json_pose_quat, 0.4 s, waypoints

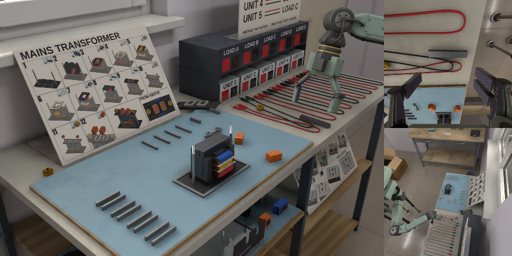R 646 -120 66, 6 31 -95, -98 18 0, 107. Base. Camera 340 949 512, 51 -74 -44, -82 -57 0
{"arm": {"position": [0.646, -0.120, 0.066], "rotation": [0.124, -0.633, 0.757, 0.104], "gripper": 0.107}, "base": [0.000, 0.000, 0.000]}

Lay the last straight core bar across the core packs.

{"arm": {"position": [0.642, -0.152, 0.037], "rotation": [0.126, -0.628, 0.761, 0.103]}}
